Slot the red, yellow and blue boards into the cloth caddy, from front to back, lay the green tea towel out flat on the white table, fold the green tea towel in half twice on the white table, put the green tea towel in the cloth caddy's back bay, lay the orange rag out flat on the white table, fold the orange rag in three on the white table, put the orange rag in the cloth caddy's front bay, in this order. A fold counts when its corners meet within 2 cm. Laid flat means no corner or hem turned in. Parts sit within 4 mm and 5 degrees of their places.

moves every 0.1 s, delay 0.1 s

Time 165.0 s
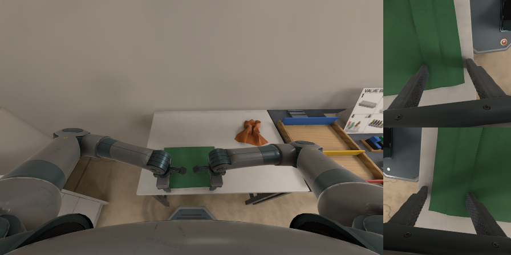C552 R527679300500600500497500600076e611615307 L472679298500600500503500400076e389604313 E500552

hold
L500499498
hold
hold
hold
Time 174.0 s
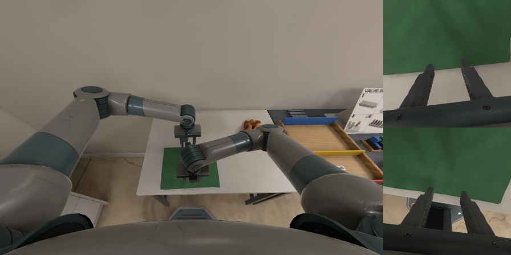C552 R502667297501600500600499505053e581610324 L496667346500600500400500494053e415575337 E500552

R495503499500502501500
hold
L501500499
hold
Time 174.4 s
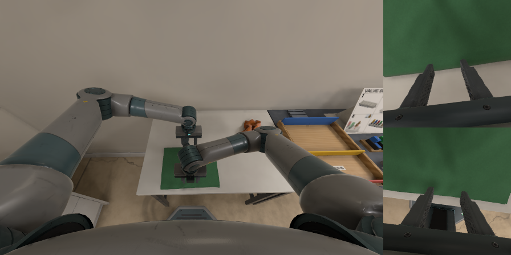C552 R500669297500600499600500503053e580612323 L498668346501600500400501497053e417576337 E500552

hold
hold
R500501499e500497502 L500501499
R499503499 L499503499
R499507499 L500507498
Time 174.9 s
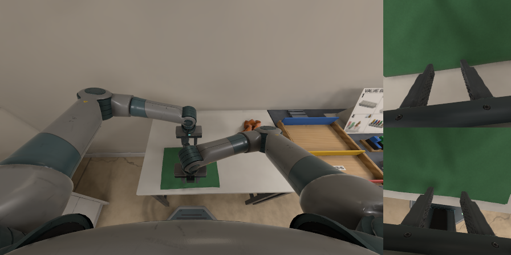C552 R500669297500600499600500503053e580611323 L498669346501600500400501497053e417577337 E500552

R499511499 L500510498500500501500
R500514498 L500513497
R501515498501500500500 L500514497
R501515498 L500515497500501500500
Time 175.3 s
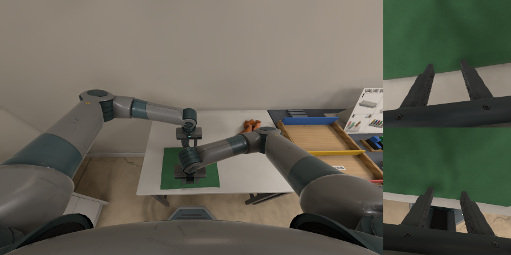C552 R500672297500600499600500503053e580612323 L498672346500600500400500497053e418578336 E500552

R501515498 L500515497e504507499
R500515498 L500515497
R500515498 L500514498
R500512499 L500511498
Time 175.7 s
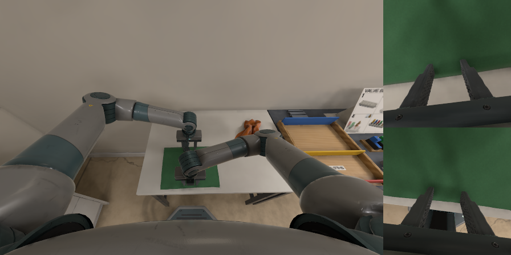C552 R500677297500600500600500503053e581614321 L498677345500600500400500498053e418581336 E500552

R500509499 L501507499500500500500
hold
L500501500
hold
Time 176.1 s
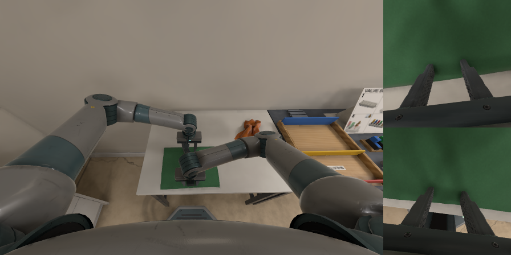C552 R500680297500600500600500503053e581616320 L498679345500600500400500498053e419582336 E500552

hold
hold
R500503500500500500497 L500500499500500500497
L500500499500500500496
R500502499500500499497 L500500499500500500497
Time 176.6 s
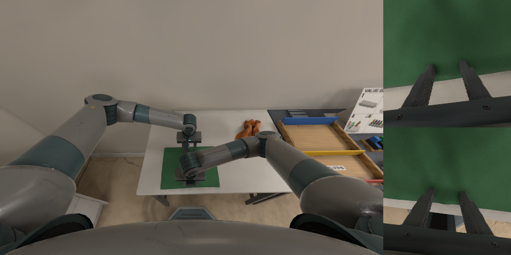C552 R500680297500600500600500503050e581616320 L498680345500600500400500498049e419583336 E500552

hold
R501502499500500500497 L500499499500500500497
hold
R501503499500500500497 L500499499500500500497
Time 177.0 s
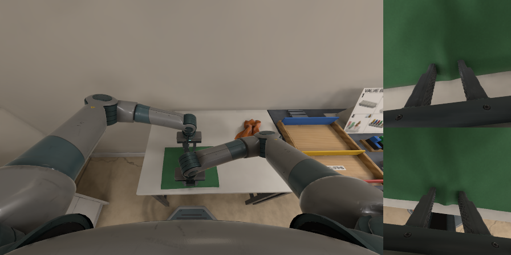C552 R500680297500600500600500503045e581616320 L498680345500600500400500498043e419583336 E500552

hold
R500502499501500500497 L500500499500500500497
hold
R501503499500500500497 L500500500500500500497
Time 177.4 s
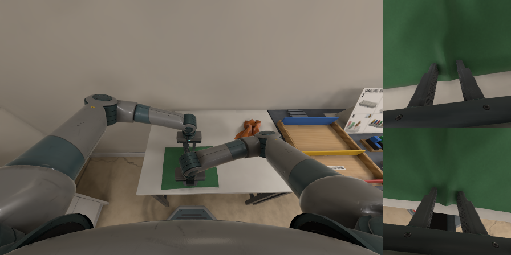C552 R500680297500600500600500503040e581616320 L498680345500600500400500498038e419583336 E500552

hold
R501503499500500499497 L500499499500500500497
hold
R500502499500500500497 L500499499500500500497
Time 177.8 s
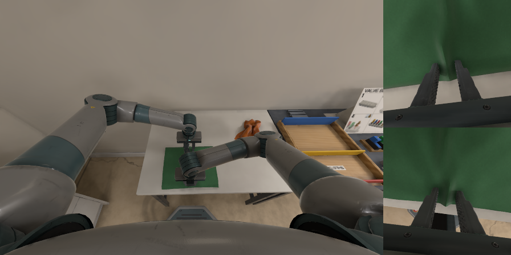C552 R500680297500600500600500503035e581616320 L498680345500600500400500498032e419583336 E500552

hold
R501503499500500500497 L500500500500500500497
hold
R501502499501500499497 L500500499500500500497
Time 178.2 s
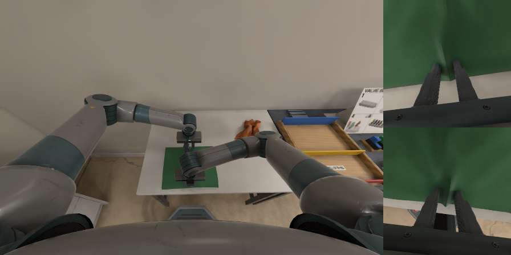C552 R500680297500600500600500503030e581616320 L498680345500600500400500498026e419583336 E500552

hold
R501503499500500500497 L500499499500500500497
R501503499500500500500
R501503499500500500497 L500499499500500500497
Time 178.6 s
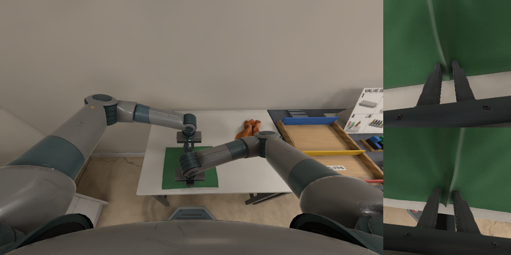C552 R500680297500600500600500503025e581616320 L498680345500600499400500498020e419583336 E500552

hold
R501502499500500500497 L500500499500500500497
hold
R501503499500500500497 L500500500500500500497
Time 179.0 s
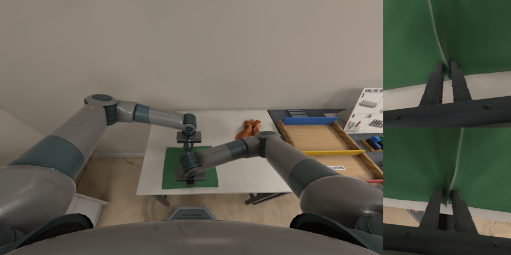C552 R500680297500600500600500503021e581616320 L498679345500600499400500498015e419583336 E500552

hold
R500503499500500499497 L500500499500500500497
hold
R500502499500500500497 L500500499500500500497
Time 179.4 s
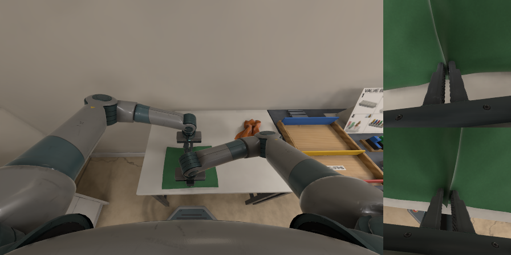C552 R500680297500600500600500503016e581616320 L498680345500600499400500498009e419583336 E500552

hold
R501502499501500500497
hold
R501503499500500500497
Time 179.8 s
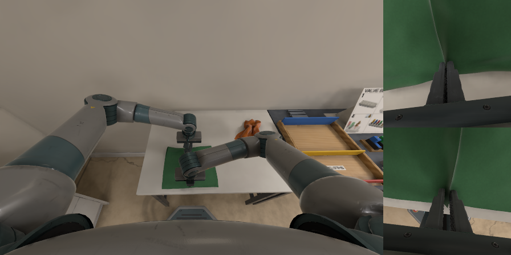C552 R500680297500600500600500503011e581616320 L498680345500600499400500498003e419583336 E500552

hold
R501502499500500500497
hold
hold
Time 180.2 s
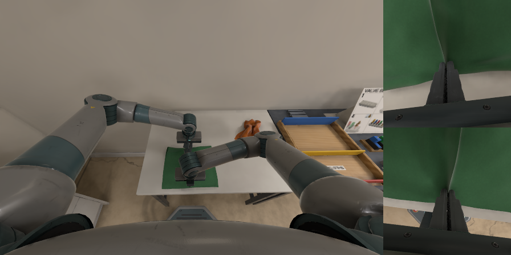C552 R500680297500600500600500503003e581616320 L498680345500600499400500498003e419583336 E500552

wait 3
R500502499500500499540 L500499499501500501540
R500502499500500499540 L500499499501500501540
R500502499500500500540 L501499499500500500539
R500502499500500500521
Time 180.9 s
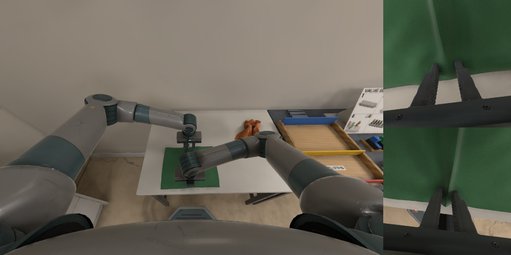C552 R500680297500600500600500503035e581616320 L498680345500600500400500498043e419583336 E500552

L500500500
hold
hold
hold
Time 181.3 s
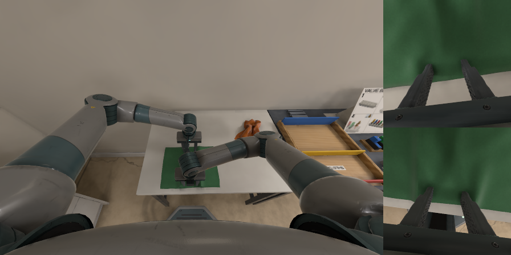C552 R500680297500600500600500503055e581616320 L498680345500600499400500498056e419583336 E500552

R500499499 L500497499
R500496499 L500493498501500500500
R496490498501501500500 L496487498
R491484497e488493507 L490481497
R480481496 L479480497501500499500
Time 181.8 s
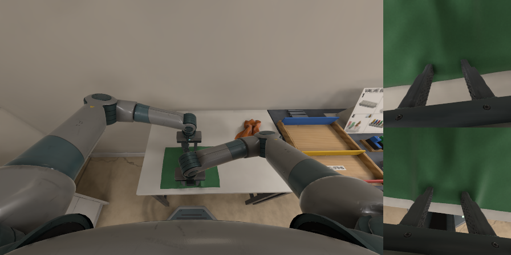C552 R500679297500600500600500503056e580616320 L498678345500600500400500498056e418582336 E500552

R470481496500500498500 L470482497500500498500
R462484496e452485516 L464486498
R458487497500500497500e447481517 L461489499500500497500
R458493498500500497500 L459492498
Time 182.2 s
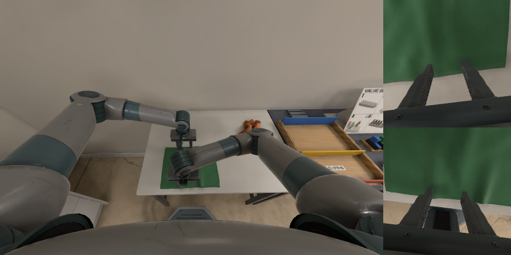C552 R492673296501600500600499503056e570614323 L490673344501600500400501498056e409578334 E500552

R458499498500500497500 L458496498500500497500
R459504499 L458502497
R460508501500500498500 L460508496500500497500
R464509501500500498500 L465510496
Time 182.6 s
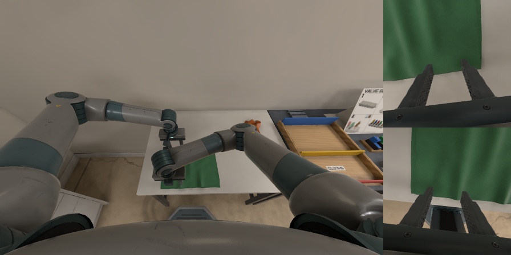C552 R479673295505600500600495503056e554611325 L477671344505600501400505498056e395576329 E500552

R469509499500500498500 L470509497500499498500
R477507498 L478505498
R484504497 L485503498500500499500
R492501498501500500500
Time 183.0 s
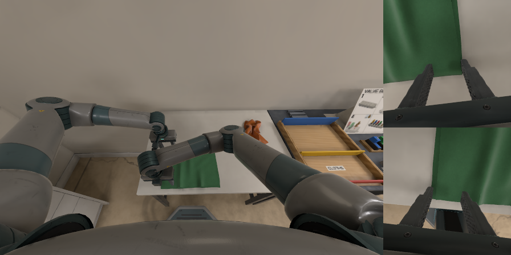C552 R468676296508600500600492503056e543611323 L467674343507600501400507497056e386576323 E500552

hold
hold
hold
R500500499500500500497 L500499499500500500497
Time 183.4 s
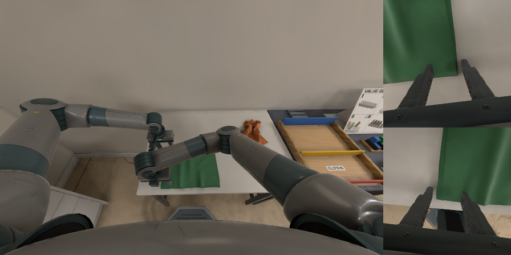C552 R466676295508600501600492503056e541611322 L465675343508600501400508498056e384576322 E500552

R500500499500500500496 L500499499500500500508
L500499499500500500497
R501499499500500500497
L501499500500500500497
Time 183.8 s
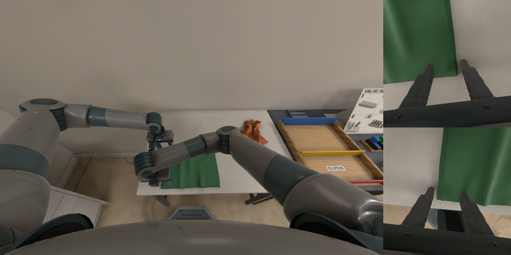C552 R466676295508600500600492502052e540611322 L464675343508600500400508497049e383576322 E500552

R501499499500500500497
L501499499500500500497
R501499499500500500497
hold
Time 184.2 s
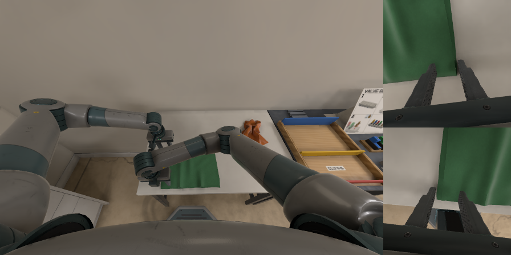C552 R466676295508600500600492502046e540611322 L464675343508600500400508497043e383576322 E500552

L501500499
R501500499 L501502500
R501502499 L501504500
R500503499 L501507499500500500503
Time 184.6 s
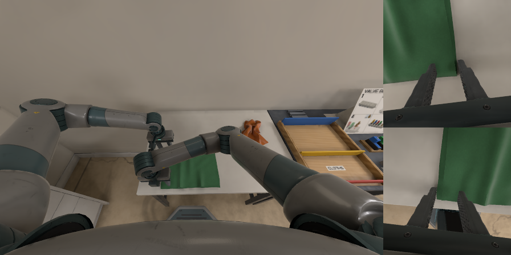C552 R466676295508600500600492503043e540611322 L464675343508600500400508497043e383576322 E500552

R500505499 L500509499
R499505498 L500510499500500500497
R500506498 L500510499
R500507499 L501509499
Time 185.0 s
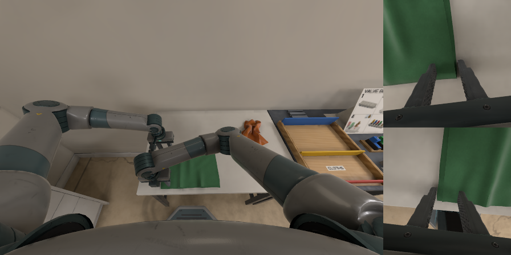C552 R466678295508600500600492502043e540612322 L464678343508600500400508497043e384578321 E500552

R500506499500500501500 L502507499
R500504499 L502505500
R500502499
L502504500500500500503
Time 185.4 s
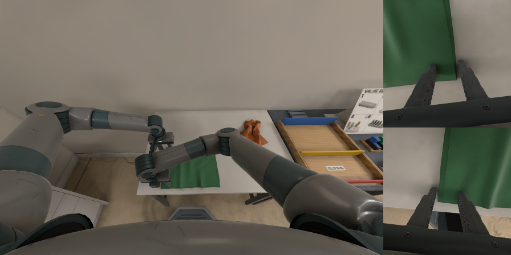C552 R465680295508600500600492503043e540613322 L464680344508600500400508497044e384579322 E500552

hold
R501500500 L501504500500499500497
hold
L500504499
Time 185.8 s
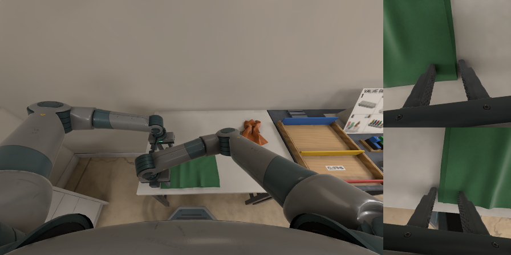C552 R465680295507600500600493503043e540613322 L464680344506600500400506497043e385579322 E500552

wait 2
L502504499500500499500
R502499500501500501500 L503503500500500500500
R502499500501500502500
R503499500500500502500 L504503499500500501500
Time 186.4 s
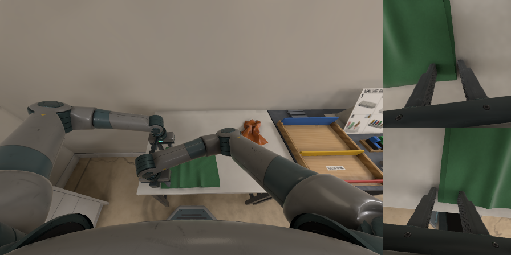C552 R465680295507600500600493503043e541613322 L464680344506600500400506497043e386579323 E500552

R503499499500500502500
R502499499 L504503499
hold
hold
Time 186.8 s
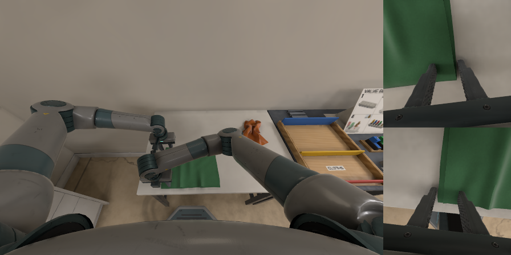C552 R466680295505600501600495503043e543613322 L464680344504600500400504496043e387579323 E500552

R501499499500500500497 L504503499500501498497
R502499499 L505503499500501498496
R502499499500500500497 L505502499
R502500500 L505502499500500499497
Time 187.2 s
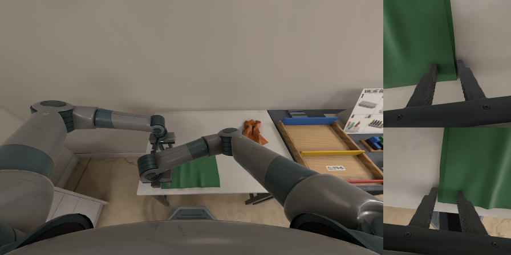C552 R466680295505600501600495503036e543613322 L465680344504600500400504497040e387579323 E500552

R502500500500500499497 L506502499
R503500500 L504502499500500499497
R502500500500500499497 L505502499500500498500
R502500499 L504502499500500498497
